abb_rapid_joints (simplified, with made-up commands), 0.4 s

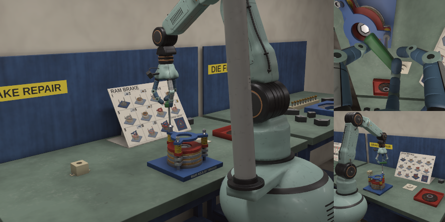R joints 8 9 110 0 57 24, 412 -62 249, -1 -1 -100, 85 -53 -1, 36, tips 0 -42 148, 20 12 144, 4 12 133. Torso joints 307. Base. Camera -452 895 491, 66 -72 -21, -74 -67 -3
MoveAbsJ [8.0,8.6,109.6,0.2,57.2,24.2], v10, fine, tool0;
g_MoveTo 35.7;
Set_thumb [0.0,-42.0,147.8];
Set_index [19.7,11.6,143.9];
Set_middle [3.8,12.1,132.9];
Set_torso [306.5];
Set_base [0.0,0.0,0.0];

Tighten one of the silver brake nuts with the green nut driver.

MoveAbsJ [7.6,9.2,109.0,1.1,56.4,27.3], v20, fine, tool0;
g_MoveTo 64.9;
Set_thumb [0.0,-41.1,146.4];
Set_index [35.0,19.8,146.4];
Set_middle [-35.7,20.7,146.5];
Set_base [0.1,0.1,0.0];
